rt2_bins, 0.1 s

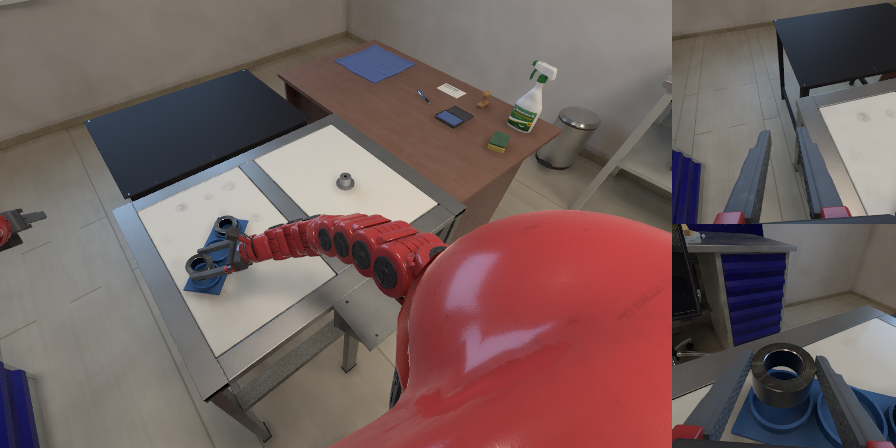R 721 -58 78, 55 76 -35, 81 -58 0, 66. L 888 177 273, 76 -16 -62, -18 -98 3, 27. Camera 146 -48 796, 50 -40 -77, -62 -78 0

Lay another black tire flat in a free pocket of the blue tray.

0 129 128 124 128 128 128 76 128 128 128 128 128 128 169
